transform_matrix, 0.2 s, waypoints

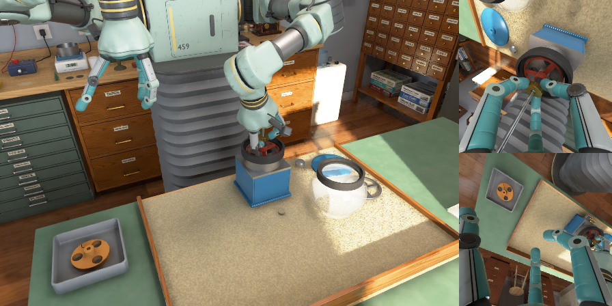R 497 -222 1136, 0 0 -100, -6 100 0, 82, tips 0 -101 137, 20 12 146, -20 11 146. L 458 63 965, -36 31 -88, 66 -59 -47, 23, tips 0 17 145, 18 -10 146, -18 -10 146. Base. Camera 1120 -247 1393, -80 26 -55, 33 94 -3
right matrix: -0.998 -0.058 0.001 0.497 -0.058 0.998 0.003 -0.222 -0.001 0.003 -1.000 1.136; gripper: 0.082; thumb: 0.000 -0.101 0.137; index: 0.020 0.012 0.146; middle: -0.020 0.011 0.146
left matrix: 0.664 0.658 -0.355 0.458 0.748 -0.586 0.313 0.063 -0.002 -0.474 -0.881 0.965; gripper: 0.023; thumb: 0.000 0.017 0.145; index: 0.018 -0.010 0.146; middle: -0.018 -0.010 0.146
base: 0.000 0.000 0.000

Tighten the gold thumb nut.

right matrix: -0.998 -0.058 0.000 0.497 -0.058 0.998 0.006 -0.223 -0.001 0.006 -1.000 1.136; gripper: 0.083; index: 0.020 0.011 0.146
left matrix: 0.999 0.040 -0.026 0.455 0.048 -0.881 0.471 0.059 -0.004 -0.472 -0.882 0.967; gripper: 0.009; thumb: 0.000 0.006 0.140; index: 0.001 -0.001 0.137; middle: 0.000 -0.003 0.137
base: 0.000 -0.001 0.000
